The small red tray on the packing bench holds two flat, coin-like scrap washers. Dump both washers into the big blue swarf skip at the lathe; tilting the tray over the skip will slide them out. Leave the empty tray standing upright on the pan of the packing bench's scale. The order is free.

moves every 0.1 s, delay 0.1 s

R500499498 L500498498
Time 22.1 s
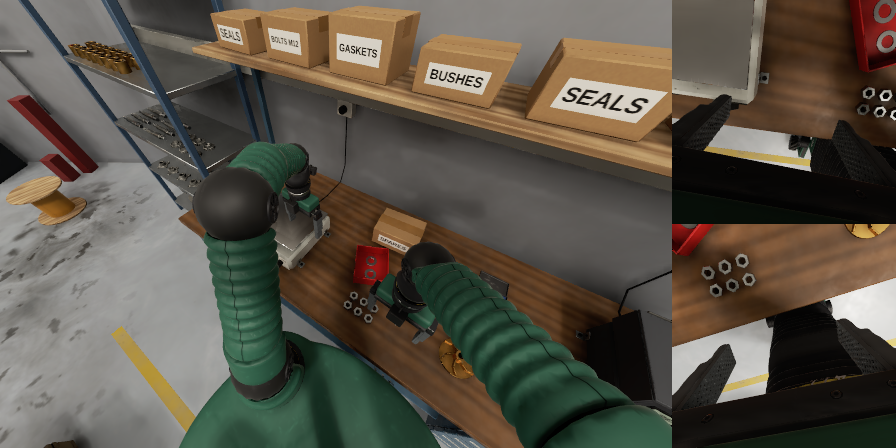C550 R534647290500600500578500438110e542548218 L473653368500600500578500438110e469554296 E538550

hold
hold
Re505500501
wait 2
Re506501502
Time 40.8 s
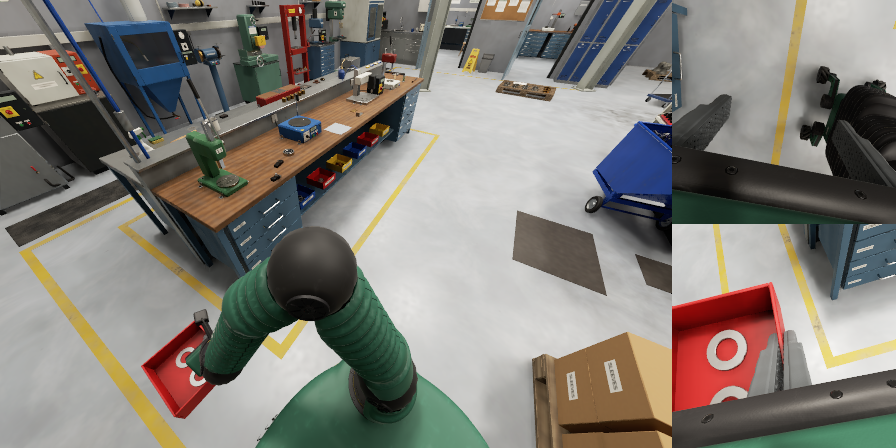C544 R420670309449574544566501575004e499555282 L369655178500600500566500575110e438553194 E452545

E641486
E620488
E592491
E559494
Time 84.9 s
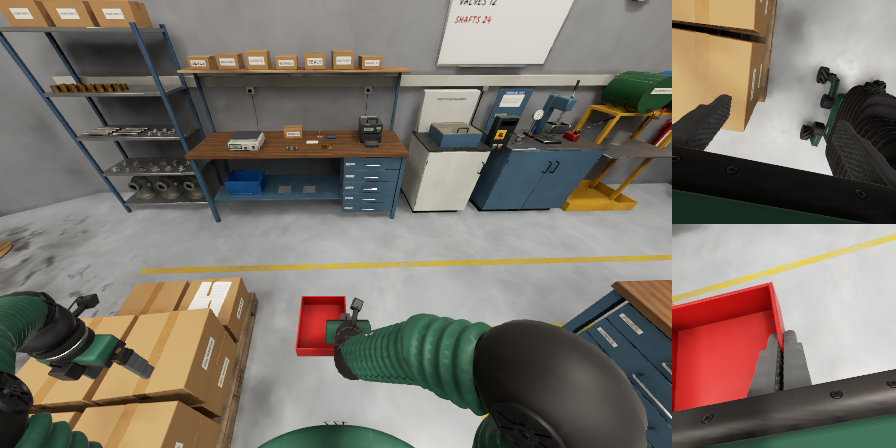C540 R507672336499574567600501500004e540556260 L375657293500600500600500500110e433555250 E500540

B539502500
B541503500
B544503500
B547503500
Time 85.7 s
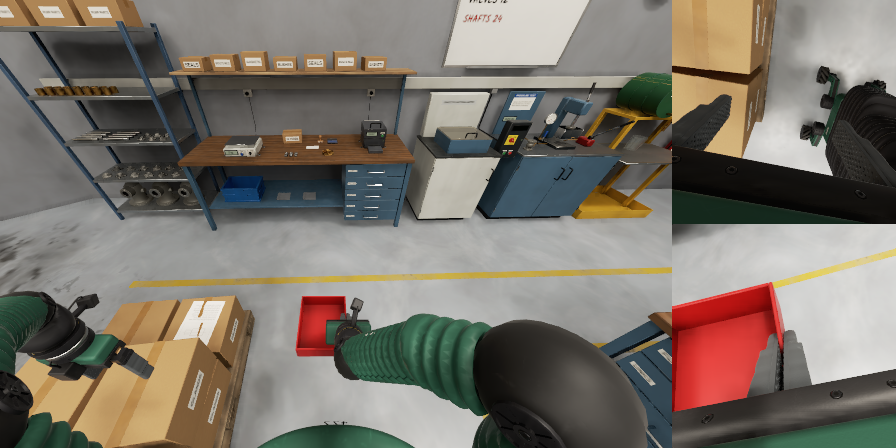C540 R507672335499574567600501500004e540556259 L375657293500600500600500500110e433555249 E500540

B559504500
B560504500
B562504500
B565504500
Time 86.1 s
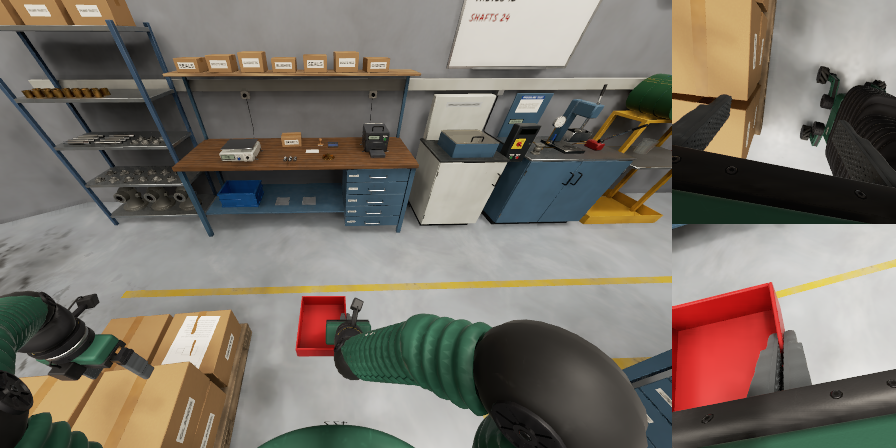C540 R507672335499574567600501500004e541556258 L375657293500600500600500500110e433555248 E500540

B567504500
B567504500
B569505500
B571505500
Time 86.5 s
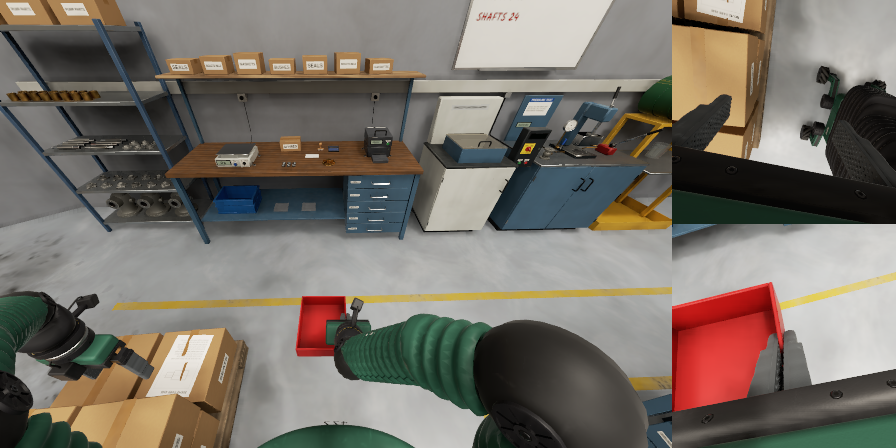C540 R507672335499574567600501500004e541556257 L375657293500600500600500500110e433555247 E500540

B571505500
B572505500
B573505500
B574505501
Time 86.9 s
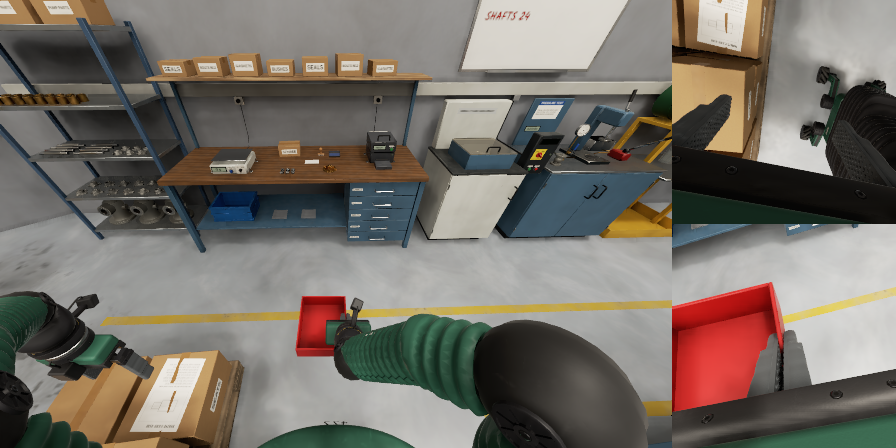C540 R507672335499574567600501500004e541556257 L375657293500600500600500500110e433555247 E500540

B575505501
B575505500
B575505500
B575505500
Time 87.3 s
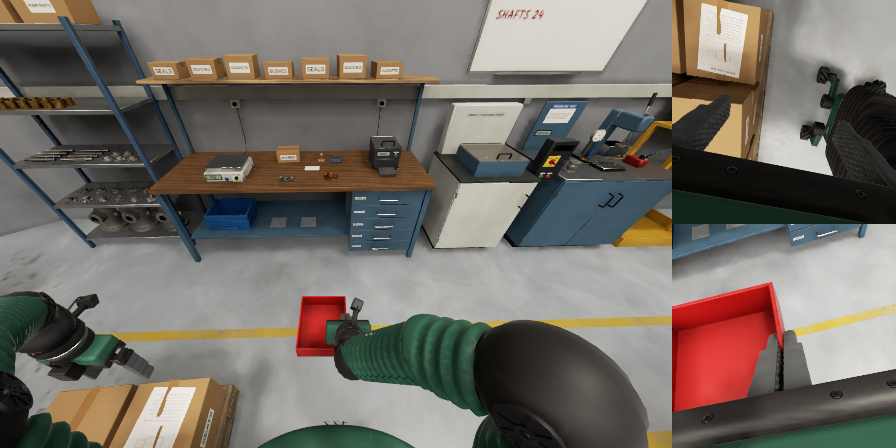C540 R507672335499574567600501500004e541556257 L375657293500600500600500500110e433555247 E500540

B575505500
B575505500
B574505500
B574504500
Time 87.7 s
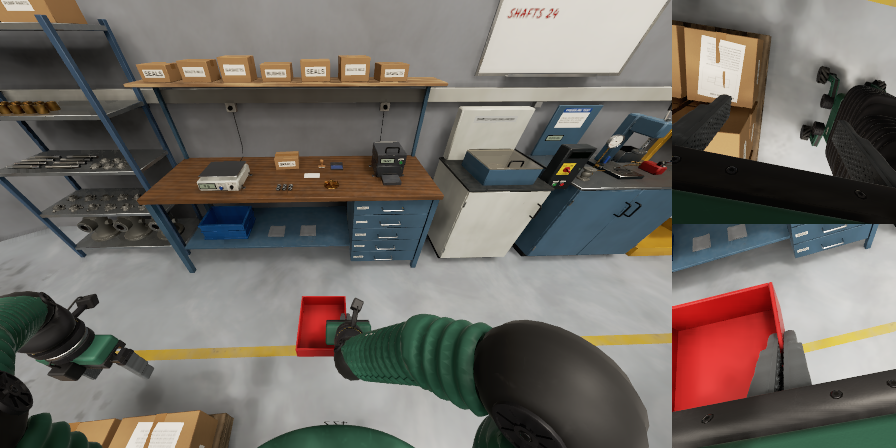C540 R507672335499574567600501500004e541556257 L375657293500600500600500500110e433555247 E500540

B573504500
B572505500
B571505500
B571505501
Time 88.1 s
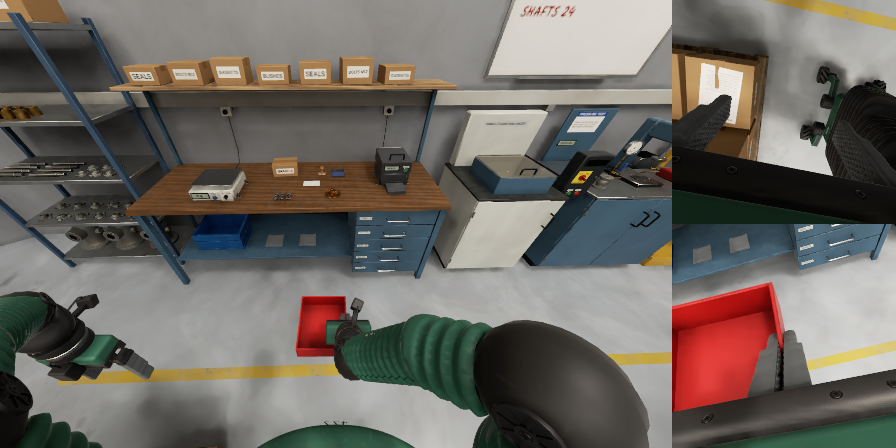C540 R507672335499574567600501500004e540556257 L375657293500600500600500500110e433555247 E500540

B569505501
B567505500
B566504500
B565504500
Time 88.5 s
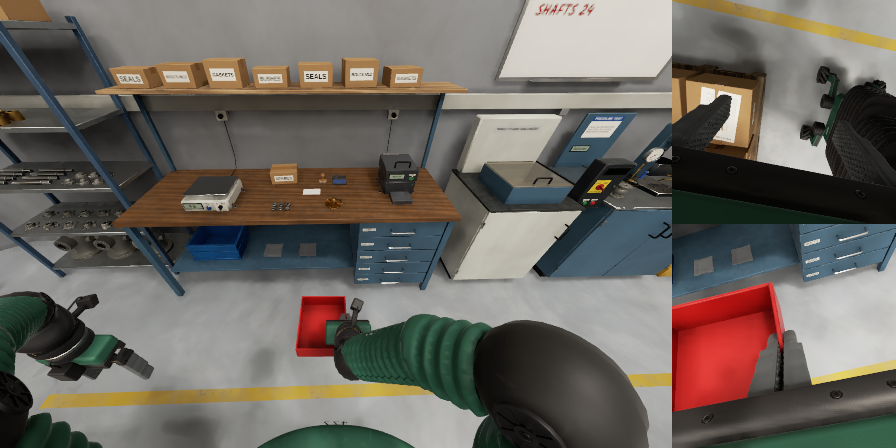C540 R507672335499574567600501500004e541556257 L375657293500600500600500500110e433555247 E500540

B563504500
B560504500
B558504500
B556504500
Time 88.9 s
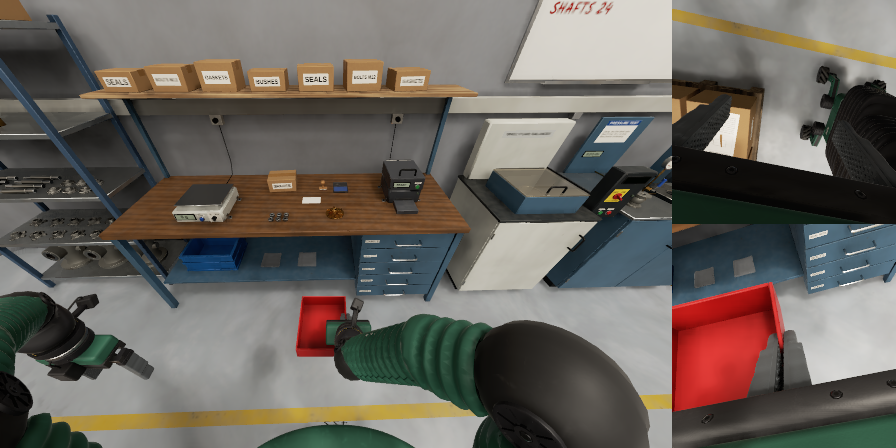C540 R507672335499574567600501500004e541556257 L375657292500600500600500500110e433555247 E500540

B554503500
B552503500
B549503500
B547503500
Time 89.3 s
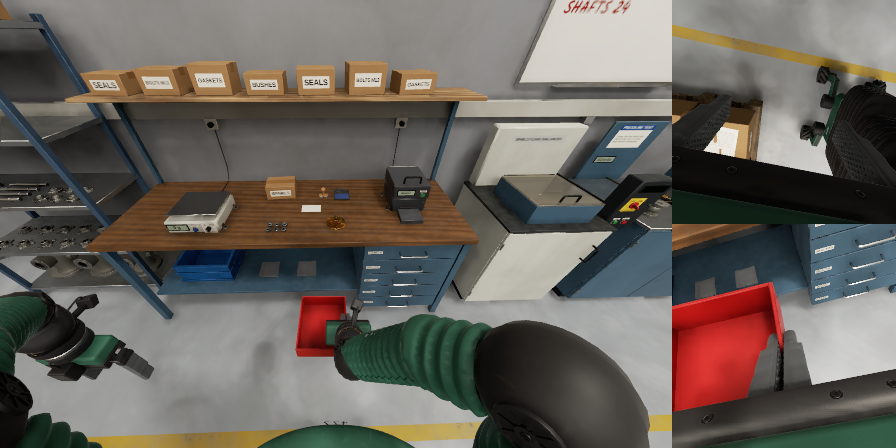C540 R507672335499574567600501500004e541556258 L375657293500600500600500500110e433555248 E500540

B544503500
B541503500
B538503500
B535502500
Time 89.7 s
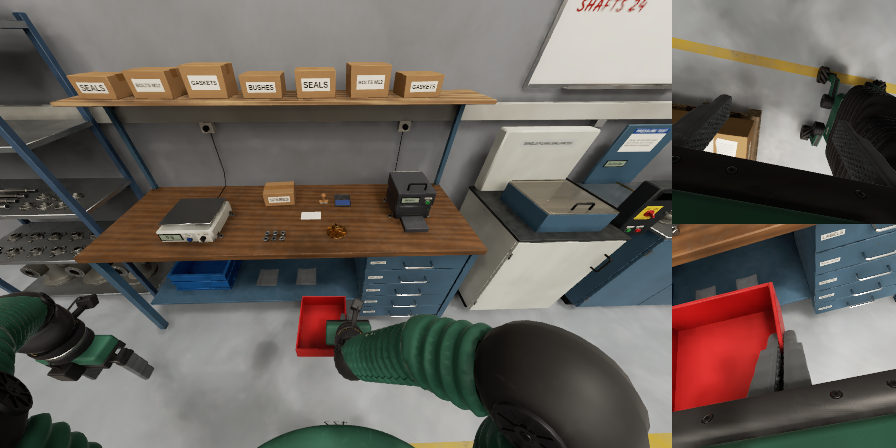C540 R507672335499574567600501500004e541556258 L375657292500600500600500500110e433555249 E500540

B532502500
B529502500
B526502500
B523501500
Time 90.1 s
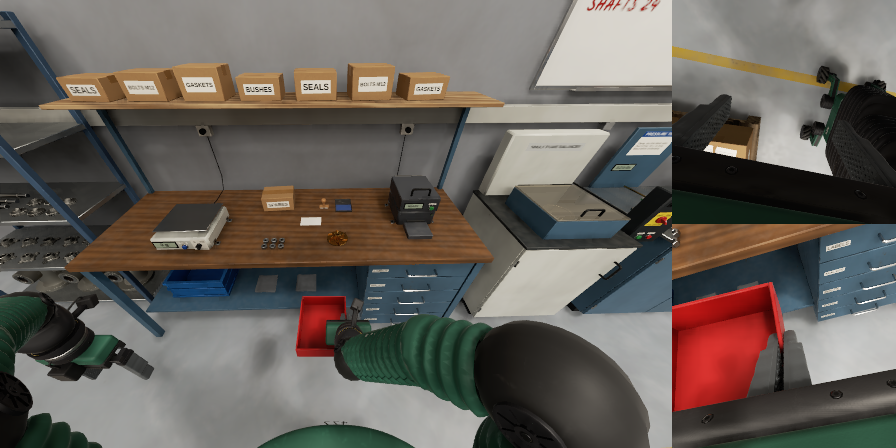C540 R507672335499574567600501500004e540556259 L375657292500600500600500500110e433555249 E500540

B519501500
B516501501
B513501500
B509501500
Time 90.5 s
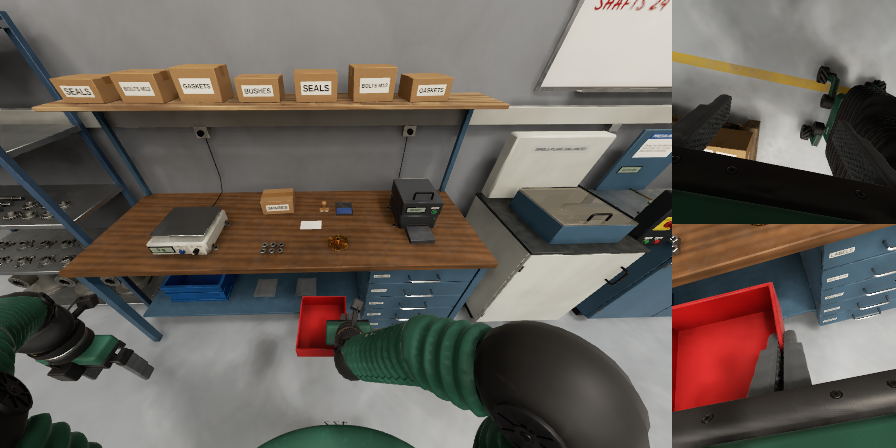C540 R507672335499574567600501500004e540556260 L375657293500600500600500500110e433555250 E500540

B506501500
hold
B502502500
B504505500
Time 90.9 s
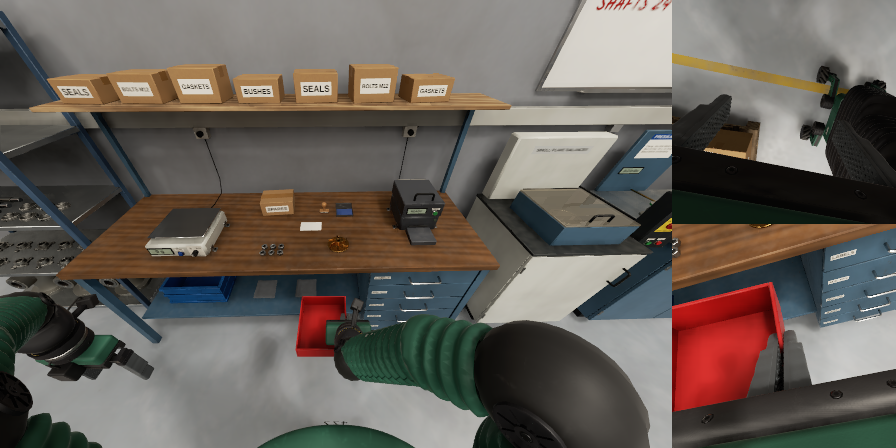C540 R507672335499574567600501500004e541556261 L375657293500600500600500500110e433555251 E500540

B508510501
B512515501
B515520500
B519524501
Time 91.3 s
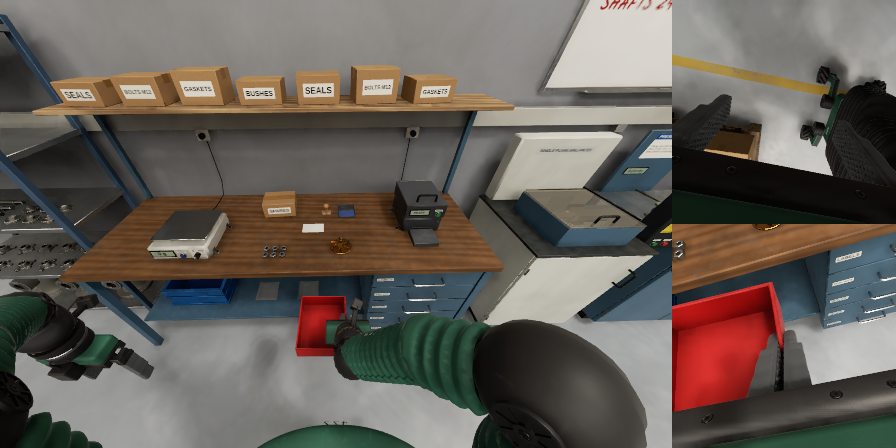C540 R506672336499574567600501501004e539556261 L375656293500600500600500500110e432555251 E500540

B523529501
B526533501
B528536501
B531539501
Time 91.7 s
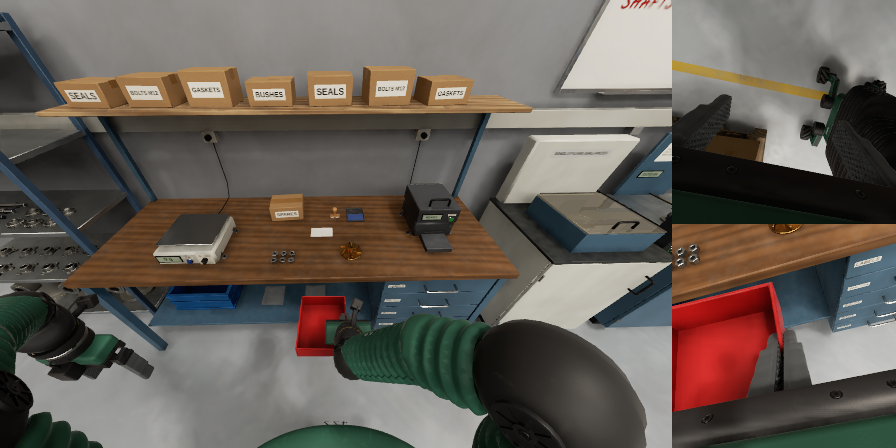C540 R507672336499574567600501501004e541556260 L375656293500600500600500500110e434555250 E500540

B535543501
B537546502
B538548502
B540551502
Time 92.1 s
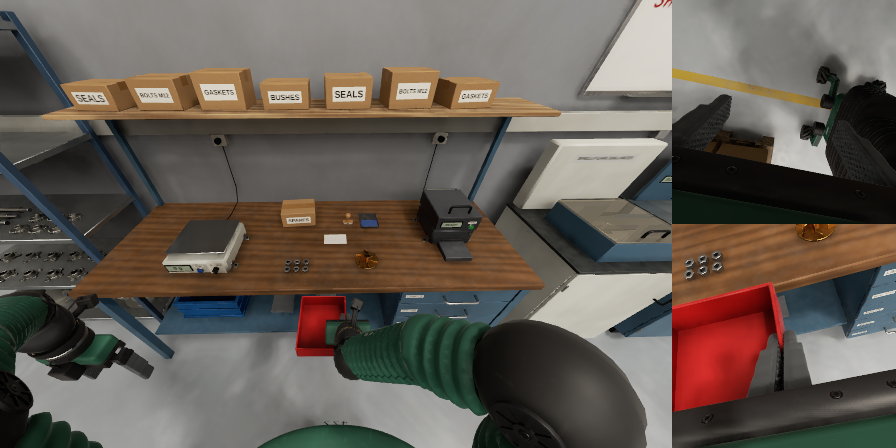C540 R507672335499574567600501501004e542556259 L375656293500600500600500500110e434555249 E500540

B542553502
B544554501
B544555501
B545556502
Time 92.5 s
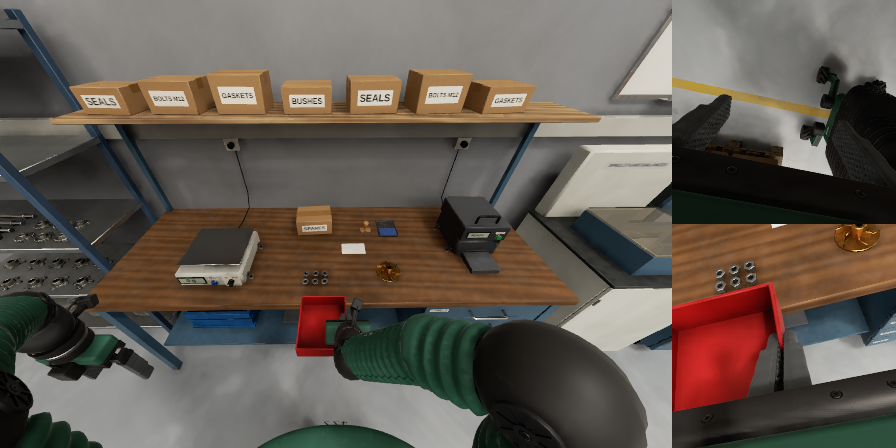C540 R507672335499574567600501501004e543556259 L375657293500600500600500500110e436555249 E500540

B545557502
B545557502
B544556502
B544555502
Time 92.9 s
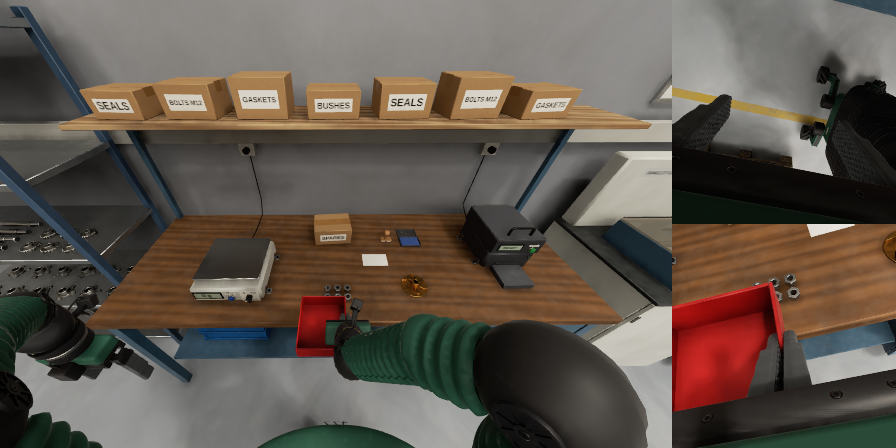C540 R507672335499574567600501500004e543556259 L375657293500600500600500500110e436555249 E500540

B543554502
B542552502
B540550501
B538548501
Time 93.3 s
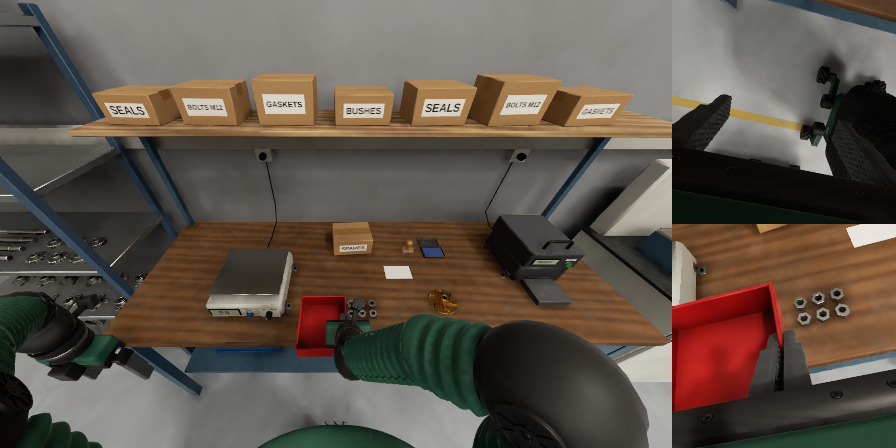C540 R508672335499574567600501500004e544556259 L376657293500600500600500500110e436555249 E500540

B536546502
B534542502
B531539501
B528535501
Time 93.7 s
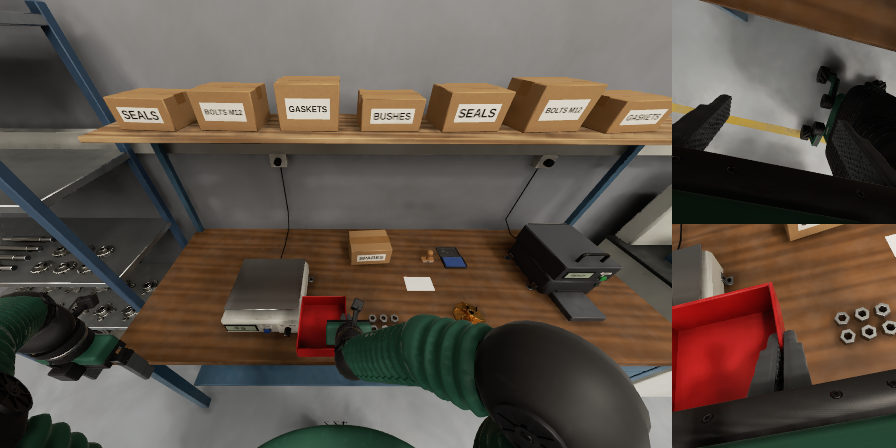C540 R508672335499574567600501500004e544556259 L376657293500600500600500500110e436554249 E500540

B525531501
B522527501
B518523501
B514519501
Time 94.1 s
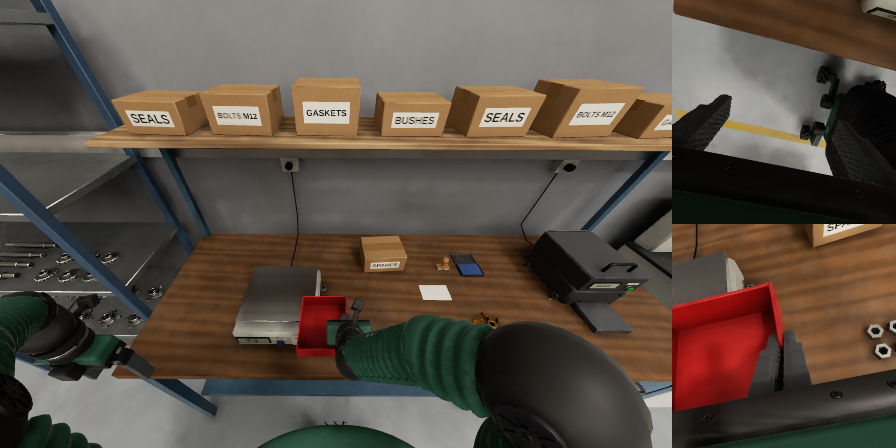C540 R508672335499574567600501500004e543556259 L376657292500600500600500500110e436554249 E500540

B511514500
B508510500
hold
hold
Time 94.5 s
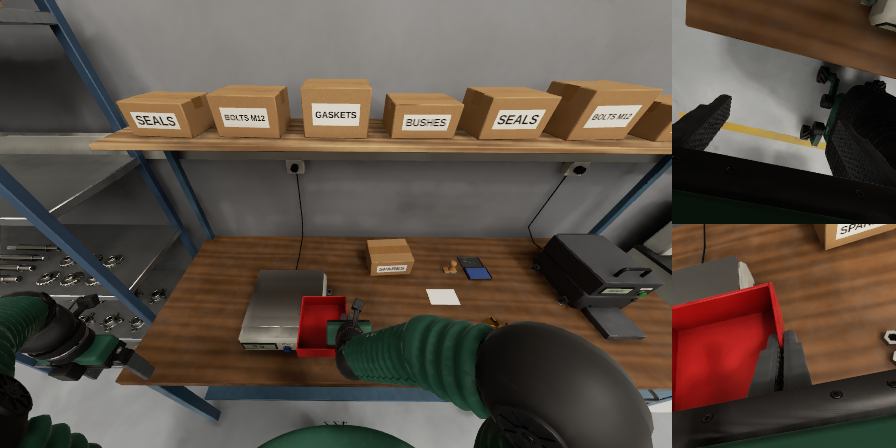C540 R508672335499574567600501500004e542556260 L376657292500600500600500500110e435554250 E500540

hold
hold
hold
hold
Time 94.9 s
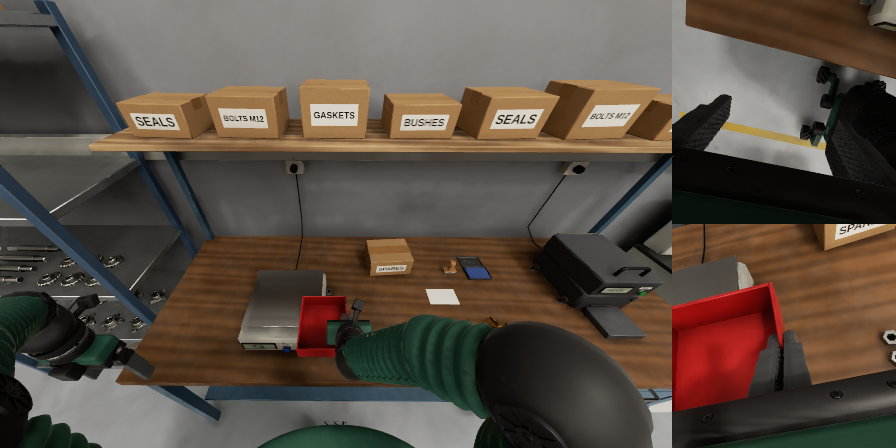C540 R508672335499574567600501500004e540556261 L376656293500600500600500500110e433554251 E500540

hold
hold
hold
hold
